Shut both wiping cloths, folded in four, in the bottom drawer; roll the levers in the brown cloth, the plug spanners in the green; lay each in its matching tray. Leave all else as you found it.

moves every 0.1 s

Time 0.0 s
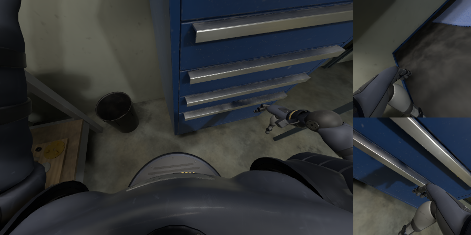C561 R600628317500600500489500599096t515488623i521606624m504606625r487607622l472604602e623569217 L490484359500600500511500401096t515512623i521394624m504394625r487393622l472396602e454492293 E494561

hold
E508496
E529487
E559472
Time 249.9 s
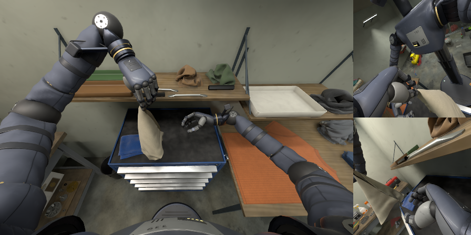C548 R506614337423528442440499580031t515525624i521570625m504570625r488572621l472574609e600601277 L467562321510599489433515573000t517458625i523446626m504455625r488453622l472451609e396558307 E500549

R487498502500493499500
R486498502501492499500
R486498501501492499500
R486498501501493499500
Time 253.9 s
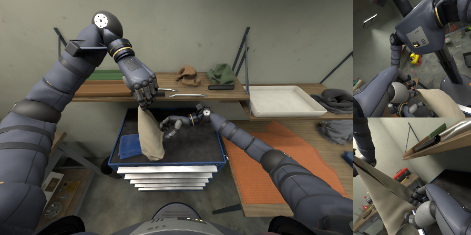C548 R479614328437531429425499566025t516527624i521567625m504567625r488567621l472569609e583603289 L467562321510599489433515573000t517458625i523446626m504455625r488453622l472451609e396558307 E500549

Rt499503500i500497500m500495500r500495500l500494500
Rt499503500i500497500m500495500r500495500l500495500
Rt500504500i500497500m500495500r500495500l500495500
Rt500504500i500497500m500495500r500495500l500494500
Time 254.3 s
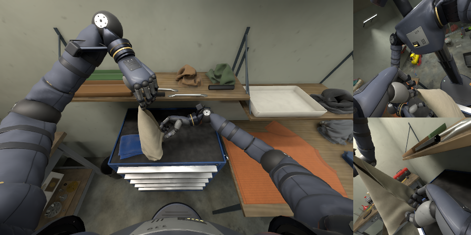C548 R479614328437531429425500566017t515530624i521564625m504560625r488561622l472562609e583603289 L467562321510599489433515573000t517458625i523446626m504455625r488453622l472451609e396558307 E500549

Rt500504500i500496500m500495500r500495500l500494500
Rt500504500i500496500m500495500r500495500l500494500
Rt500504500i500496500m500495500r500495500l500494500
Rt500504500i500496500m500495500r500495500l500494500
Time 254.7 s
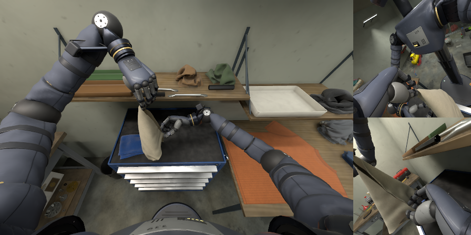C548 R479614328437531429425500566006t515535624i521559625m504554625r488554622l472554610e583603289 L467562321510599489433515573000t517458625i523446626m504455625r488453622l472451609e396558307 E500549

Rt500504500i500496500m500495500r500495500l500495500
Rt500504500i500496500m500495500r500495500
Rt500504500i500496500m500495500r500496500
Rt500505500i500496500
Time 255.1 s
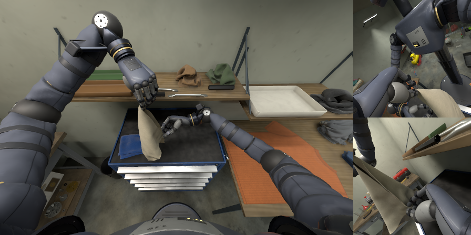C548 R479614328437531429425500566000t515538625i521555625m504549626r488548622l472549610e583603289 L467562321510599489433515573000t517458625i523446626m504455625r488453622l472451609e396558307 E500549

Rt500506500i500495500
Rt500507500i500495500m500498499
Rt500504499i500493498
Rt500510497i499494498m501496498
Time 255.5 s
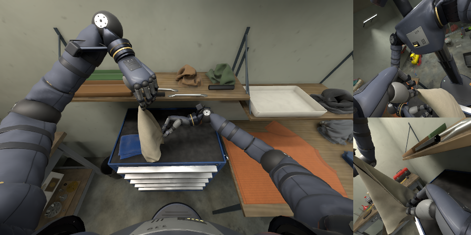C548 R479614328437531429425500566000t515539626i522552626m503548627r488547622l472549610e583603289 L467562321510599489433515573000t517458625i523446626m504455625r488453622l472451609e396558307 E500549

Rt501521493i498489496m501494497
Rt502530489i498487494m501493496
Rt502530489i498486494
hold
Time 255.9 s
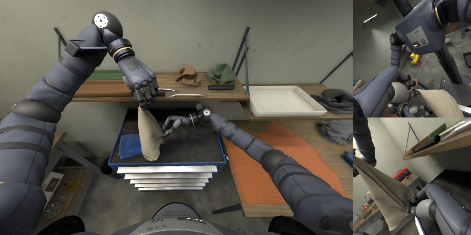C548 R479614328437531429425500566000t515542626i521553626m504547626r488547622l472549610e583603289 L467562321510599489433515573000t517458625i523446626m504455625r488453622l472451609e396558307 E500549

hold
hold
hold
hold
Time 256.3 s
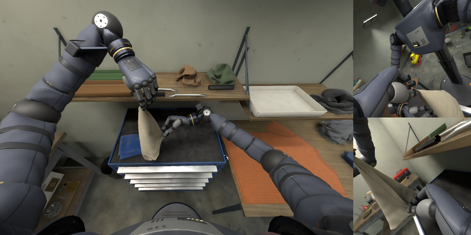C548 R479614328437531429425499566000t514543625i516554626m504548626r488547622l472549610e583603289 L467562321510599489433515573000t517458625i523446626m504455625r488453622l472451609e396558307 E500549

hold
hold
hold
Ri503481493
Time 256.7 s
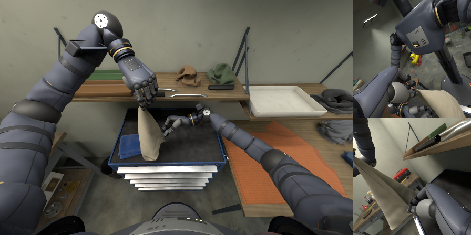C548 R479614328437531429425500566000t515543626i516555627m504547626r488547622l472549610e583603289 L467562321510599489433515573000t517458625i523446626m504455625r488453622l472451609e396558307 E500549

hold
hold
hold
hold
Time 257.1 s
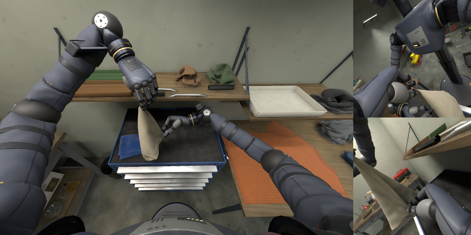C548 R479614328437531429425500566000t515543626i516554626m504547626r488547622l472549610e583603289 L467562321510599489433515573000t517458625i523446626m504455625r488453622l472451609e396558307 E500549

R502500499501500499500 L500500500500499500500
R505499498502501499500 L500500500500497499500
R508498498504502498500 L500501500500494499500
R509497498505502498500 L499501501500492499500
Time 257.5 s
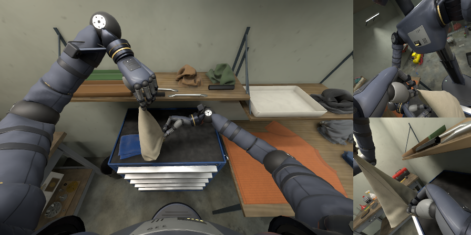C548 R481614327436534431426499567000t515542626i516554626m504547626r488547622l472549610e586603288 L467562321511599490430515570000t517458625i523446626m504455625r488453622l472451609e395559306 E500549

R510497498506502498500 L499502501499492499500
R510497498506502497500 L499503501499491499500
R510496498506503497500 L499504502500490499500
R510496498507503497500 L499503502500490499500e489501492
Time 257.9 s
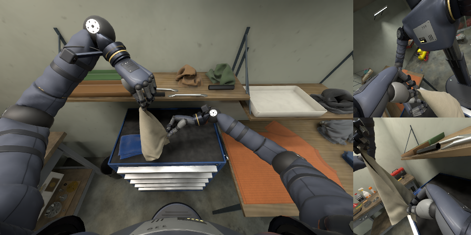C548 R485613327436543436428496570000t515542626i516554626m504547625r488547622l472549610e591600286 L467563322514599491421517560000t517458625i523446626m504455625r488453622l472451609e391560303 E500549

R511496498507502497500 L499503501499491499500
R511496498506502497500 L500503501499491499500
R511496499506503498500 L500504501500490498500
R510496499506503498500 L500504501500490498500
